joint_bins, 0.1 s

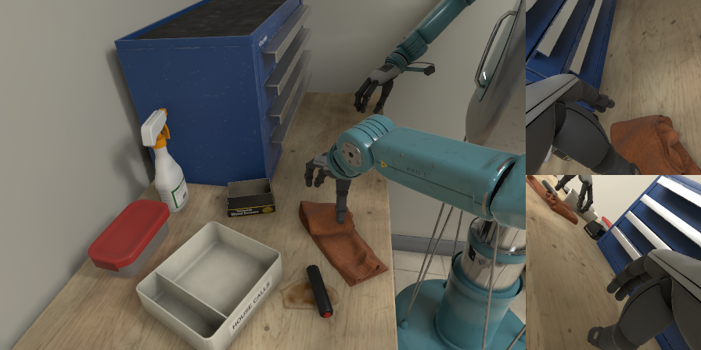R joints 65 49 -108 101 2 4 58, 405 -94 61, 15 36 -92, 36 85 39, 51, tips 15 14 124, 21 79 125, 4 79 125. L joints -28 56 4 120 57 -41 -21, 332 340 62, 12 4 -99, -79 61 -7, 96, tips 15 13 123, 21 -101 126, 4 -106 125. Torso joints 466. Base. Camera 95 837 512, 51 -64 -57, -82 -57 -9

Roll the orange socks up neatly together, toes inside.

128 128 128 128 128 128 128 134 128 128 128 128 128 128 128 128 128 129 128 127 128 125 126 129 255 128 128 128 128 128 128 128 128 128 128 128 128 128
